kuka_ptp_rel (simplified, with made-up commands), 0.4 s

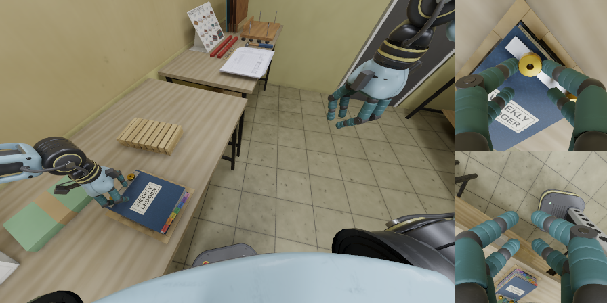R joints -15 102 42 117 -66 107 27, 358 -349 315, 0 0 -100, -99 -17 0, 12, tips 18 -21 131, 19 8 131, -19 8 131, -19 -21 131. L joints -34 124 9 125 -80 52 60, 376 312 79, 0 0 -100, 96 26 0, 21, tips 18 18 131, 19 -20 133, -19 -28 131, -19 28 131. Torso joints 730. Base. Camera 126 -14 571, 58 -10 -80, -18 -98 0

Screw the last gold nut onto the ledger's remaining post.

R: PTP_REL {A1 -0.13, A2 0.19, A3 -0.03, A4 -0.13, A5 0.03, A6 -0.15, A7 -0.06}
R: GRIP(12.6)
L: PTP_REL {A1 1.32, A2 -2.29, A3 -0.80, A4 1.57, A5 -2.07, A6 1.51, A7 -23.37}
L: GRIP(6.4)
L: SET_thumb({thumb_x 1.0, thumb_y -2.9, thumb_z -1.3})
